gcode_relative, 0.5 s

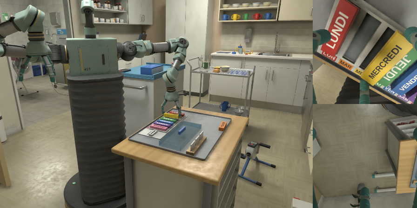R 374 -253 392, 0 0 -100, 0 100 0, 142, tips 0 -82 147, 71 41 147, -71 41 147. L 170 476 65, -9 17 -98, 98 17 -6, 116, tips 0 69 146, 54 -31 147, -57 -34 146. Base. Camera 1453 -160 584, -88 35 -31, 37 93 0

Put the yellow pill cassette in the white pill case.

T2 G91 G1 X-1.2 Y1.4 Z-14.3 A-0.2 B-0.1 C-0.1 S100.6
